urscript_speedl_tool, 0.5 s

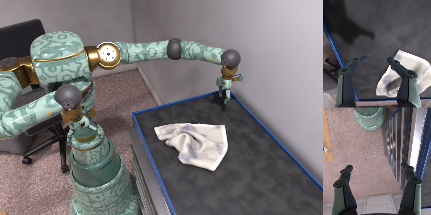R -243 561 495, 2 100 3, 97 -3 26, 81, tips 0 -47 97, 0 45 97. L 230 600 736, 0 100 0, 23 0 -97, 32, tips 0 22 96, 0 -21 97. Camera 1646, -1 66 75, 100 2 0

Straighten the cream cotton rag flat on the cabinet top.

speedl(in_tool([0.047, 0.162, 0.054, -0.34, 0.30, 1.07]), a=5) # right
rq_move(116) # right
set_thumb([0.000, 0.021, 0.000]) # right
set_index([0.000, -0.031, 0.000]) # right
speedl(in_tool([-0.018, 0.065, 0.005, 0.00, -0.01, 0.20]), a=5) # left
rq_move(157) # left
set_thumb([0.000, 0.000, 0.000]) # left
set_index([0.000, 0.000, 0.000]) # left
